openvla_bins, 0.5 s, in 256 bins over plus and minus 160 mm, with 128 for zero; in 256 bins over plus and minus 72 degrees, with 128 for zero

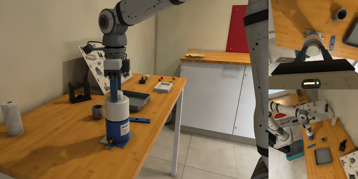R -59 14 638, 1 94 33, 10 -33 94, 54. Camera 395, 0 -94 -33

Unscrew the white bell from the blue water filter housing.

128 128 128 128 129 128 34
